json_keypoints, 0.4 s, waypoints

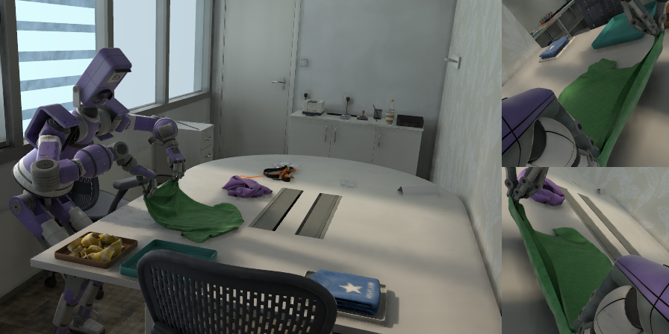R 446 -104 128, 6 5 -100, 79 60 8, 0, tips 12 40 125, 19 48 125, 5 50 126, -13 47 122. L 445 158 131, 7 -5 -100, -79 60 -8, 0, tips 16 -42 126, 24 -51 126, 5 -50 126, -12 -47 122. Base. Camera 1395 -1851 782, -27 93 -26, 95 30 6
{"right": {"points": [439.0, -109.7, 247.3, 438.4, -109.8, 126.9, 454.2, -97.7, 128.4], "thumb": [12.3, 39.7, 125.5], "index": [18.8, 48.4, 124.9], "middle": [5.0, 50.0, 126.4], "ring": [-12.8, 46.9, 122.1]}, "left": {"points": [436.6, 163.0, 250.3, 436.7, 163.6, 129.8, 452.6, 151.5, 131.5], "thumb": [15.8, -42.3, 125.7], "index": [23.5, -51.4, 126.1], "middle": [4.7, -50.2, 126.2], "ring": [-12.2, -47.2, 121.6]}, "base": [0.0, 0.0, 0.000]}

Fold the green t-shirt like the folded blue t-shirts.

{"right": {"points": [397.5, -102.8, 196.5, 387.5, -110.6, 76.7, 402.9, -97.5, 76.3], "thumb": [17.3, 67.8, 113.8], "index": [19.2, 35.0, 119.2], "middle": [4.8, 41.7, 122.1]}, "left": {"points": [396.8, 154.8, 200.0, 387.4, 162.3, 80.2, 402.7, 149.2, 79.9], "thumb": [17.9, -70.6, 114.0], "index": [19.2, -34.1, 118.2], "middle": [4.8, -41.2, 121.4], "ring": [-12.1, -47.4, 121.4]}, "base": [-0.1, 0.0, 0.000]}
